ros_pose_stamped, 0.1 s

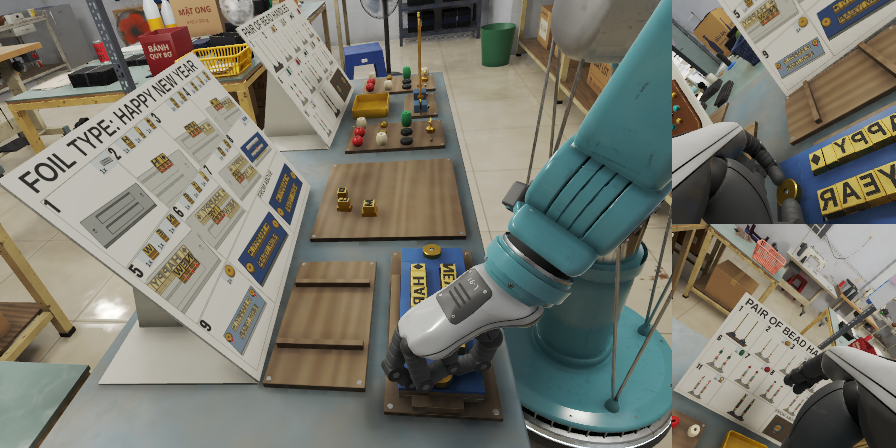R 464 -89 320, 0 0 -100, 100 0 0, 96, tips 15 -12 123, 21 106 124, 4 106 125. L 213 572 14, 0 0 -100, -82 -57 0, 9, tips 18 -30 106, 18 -63 107, 7 -45 63. Base. Camera 170 821 379, 38 -73 -56, -92 -38 -13
right_pose: {position: {x: 0.4636, y: -0.0893, z: 0.3199}, orientation: {x: -0.707, y: -0.707, z: 0.000, w: 0.000}}
right_gripper: {position: 0.0960}
right_thumb: {thumb_x: 0.0150, thumb_y: -0.0119, thumb_z: 0.1231}
right_index: {index_x: 0.0212, index_y: 0.1056, index_z: 0.1243}
right_middle: {middle_x: 0.0040, middle_y: 0.1062, middle_z: 0.1253}
left_pose: {position: {x: 0.2133, y: 0.5723, z: 0.0142}, orientation: {x: 0.885, y: -0.466, z: -0.001, w: 0.000}}
left_gripper: {position: 0.0092}
left_thumb: {thumb_x: 0.0183, thumb_y: -0.0297, thumb_z: 0.1065}
left_index: {index_x: 0.0177, index_y: -0.0632, index_z: 0.1075}
left_middle: {middle_x: 0.0066, middle_y: -0.0445, middle_z: 0.0627}
base: {forward: 0.0000, left: 0.0000, turn_left: 0.000}

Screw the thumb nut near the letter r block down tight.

right_pose: {position: {x: 0.4639, y: -0.0892, z: 0.3198}, orientation: {x: -0.707, y: -0.707, z: 0.000, w: 0.000}}
left_pose: {position: {x: 0.2142, y: 0.5717, z: 0.0132}, orientation: {x: 0.877, y: -0.481, z: -0.001, w: 0.000}}
left_gripper: {position: 0.0000}
left_thumb: {thumb_x: 0.0193, thumb_y: -0.0443, thumb_z: 0.0989}
left_index: {index_x: 0.0207, index_y: -0.0483, index_z: 0.0995}
left_middle: {middle_x: 0.0066, middle_y: -0.0446, middle_z: 0.0626}
